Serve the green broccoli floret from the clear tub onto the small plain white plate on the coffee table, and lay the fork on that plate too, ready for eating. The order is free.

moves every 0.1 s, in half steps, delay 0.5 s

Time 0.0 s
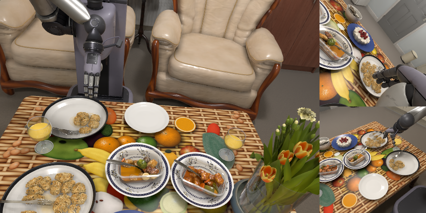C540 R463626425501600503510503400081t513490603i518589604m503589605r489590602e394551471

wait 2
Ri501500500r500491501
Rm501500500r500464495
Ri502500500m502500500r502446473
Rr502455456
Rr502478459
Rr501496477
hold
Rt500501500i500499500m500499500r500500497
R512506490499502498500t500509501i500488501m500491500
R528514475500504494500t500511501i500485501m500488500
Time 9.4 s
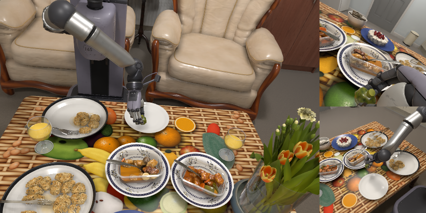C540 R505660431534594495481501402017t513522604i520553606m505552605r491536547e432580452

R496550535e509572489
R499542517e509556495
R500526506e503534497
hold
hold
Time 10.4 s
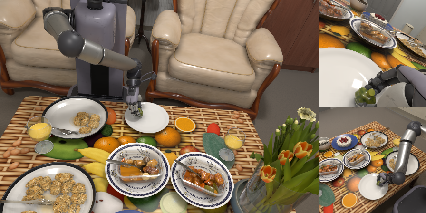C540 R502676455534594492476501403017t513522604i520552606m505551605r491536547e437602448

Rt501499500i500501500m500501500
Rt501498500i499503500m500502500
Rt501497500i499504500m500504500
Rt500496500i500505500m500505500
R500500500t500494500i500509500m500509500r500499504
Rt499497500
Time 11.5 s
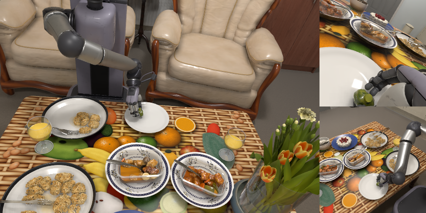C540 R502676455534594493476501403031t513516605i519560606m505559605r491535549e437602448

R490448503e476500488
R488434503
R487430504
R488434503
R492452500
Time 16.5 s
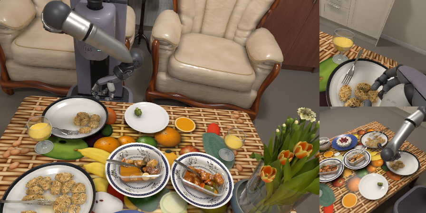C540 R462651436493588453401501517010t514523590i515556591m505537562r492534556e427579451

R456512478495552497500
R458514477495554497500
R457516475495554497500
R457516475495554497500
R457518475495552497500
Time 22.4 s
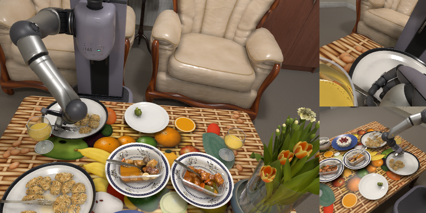C540 R423672419453586481483512598000t514529590i516545591m505537555r492535550e403594441

Rt501506497i501496498
Rt500504498i500498499
R504496501t500503498m500500501r500499501
R519484507500510500500m500500502r500499502
R539472513500520500500m500500503
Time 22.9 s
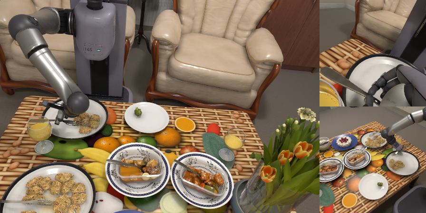C540 R424667420453586481483512598000t514530590i516544591m505537553r492536547e403590442

R561458522502534499500
R577450527502542499500
R588450530502548501500
R595452532502550501500
R600462535504550501500
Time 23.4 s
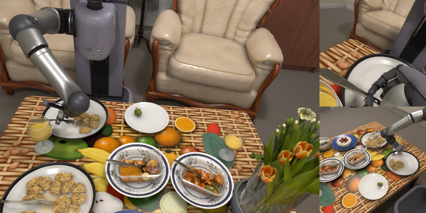C540 R426665420452586483486512598000t514530590i516544591m505537554r492535549e404590442

R602470537504550499500t501503498
R603480538504550499500t501504498i501497499e531520499
R603488538504552499500t501505498m500500499e524532495
R603496538504552499500i501496498m500500498r500500499e517542493
R603502538502552499500t501506497i501495497r500501498e514550492
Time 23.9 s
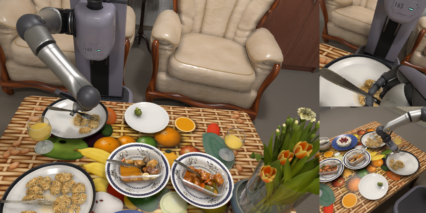C540 R443656427449586499517511598000t514530590i516545591m505537556r492535549e410589443

R603508538502552499500t501507497m500500498e514556492
R601510539502552499500e514558492
R603512538504552499500i500494497e515558495
R603514538504552499500e516552499
R603516538504552499500e523544501
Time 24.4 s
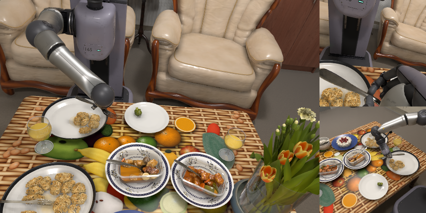C540 R464654435452586518549509587000t515530590i516545592m505537554r492536548e416595442

R603518538504552499500e524542503
R601520539502550499500
R599524540502550499500
R597530540502550499500
R593538539502550499500
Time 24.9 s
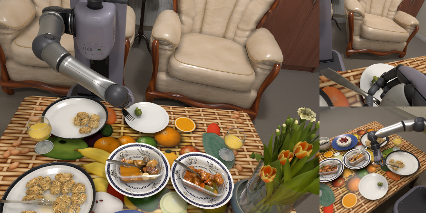C540 R484656443461585535576507565000t514530591i516544592m505537553r492536547e419606441

R586548537502546499500
R576558532502540499500
R557566525
R538566516499514498500
R519558509
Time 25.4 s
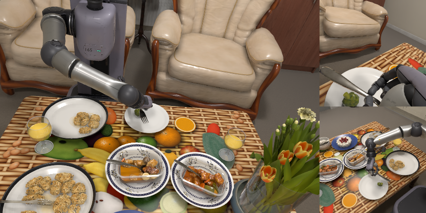C540 R504662450475584548593507536000t514530591i516544592m505537553r492536547e425611443

R509546503
R502528501
hold
hold
hold
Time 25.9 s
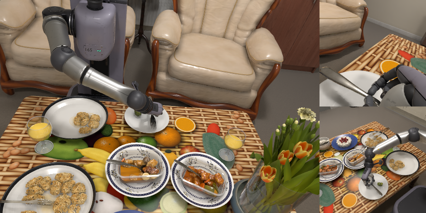C540 R516673455484584552598506519000t514530591i516544592m505537553r492536547e431617446

hold
Rt501505497i501496498
Rt500502499i500499499
Rt500499500i500501500
Rt500498500i500502500
Rt500496500i499504500
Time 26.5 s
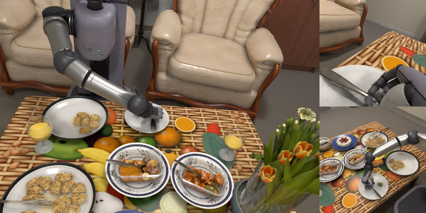C540 R516677455485584552598506519000t514530591i516544592m505537553r492536547e432620446

Rt500495500i499505500
Rt500495500i499508500m500499504r500498504
Rt500498500m500500505r500499504
Rm500501506r500499504
Rm500500505r500499504
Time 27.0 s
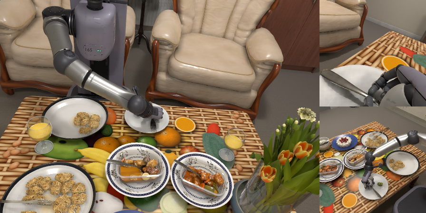C540 R516677455485584552598506519000t514529591i516546592m505537553r492536547e432620446

R500498500m500500504r500499504
R503484495m500499503
R503464489r500500502
R505438482
R505416480
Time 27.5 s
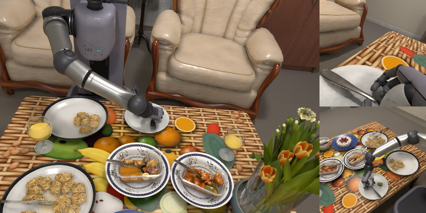C540 R516677455485584552598506519008t514525591i515554592m505537559r492535552e432620446

R504402484
R502396491
R500404500
R498418507
R498444507
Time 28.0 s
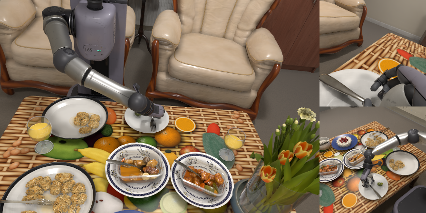C540 R517670453485584552598506519008t514525591i515554592m505536562r492534555e432616446

hold
hold
hold
hold
hold
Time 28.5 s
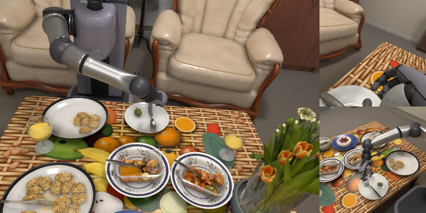C540 R517652452485584552598506519008t514525591i515554592m505536562r492534555e430606445

hold
hold
hold
hold
hold
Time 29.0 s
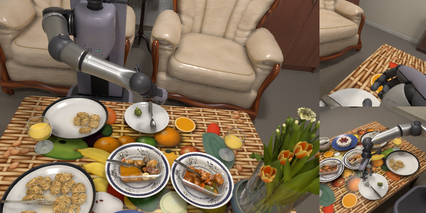C540 R517651453485584552598506519008t514525591i515554592m505536562r492534555e430605445

hold
hold
hold
hold
hold
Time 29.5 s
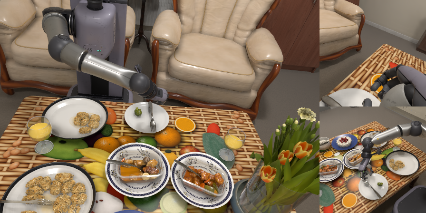C540 R517651453485584552598506519008t514525591i515554592m505536562r492534555e430605445

done
